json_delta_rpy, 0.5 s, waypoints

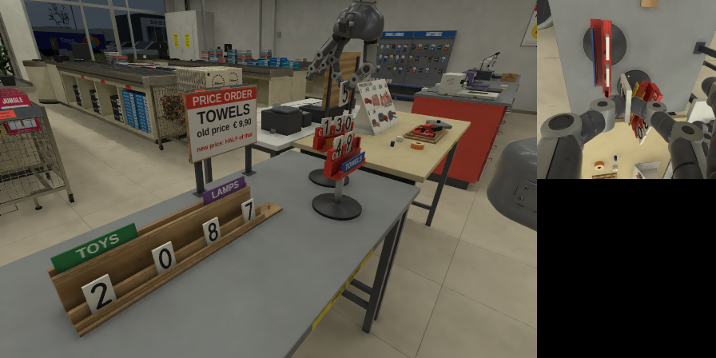R 610 22 1215, 20 -4 -98, 89 42 16, 1, tips 0 -13 176, 30 95 176, 0 12 178, -30 97 175. Base. Camera -7 539 1289, 82 -39 -43, -42 -91 2

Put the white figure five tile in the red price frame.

{"arm": {"position": {"x": 11.9, "y": -73.9, "z": -71.1}, "rotation": {"roll": -2.4, "pitch": 0.3, "yaw": -0.5}, "grip": 0.00, "thumb": {"thumb_x": 0.0, "thumb_y": 11.5, "thumb_z": -4.7}, "index": {"index_x": 0.0, "index_y": 0.1, "index_z": -0.1}, "middle": {"middle_x": 0.0, "middle_y": -17.1, "middle_z": -7.2}, "ring": {"ring_x": 0.0, "ring_y": -1.5, "ring_z": 0.7}}}
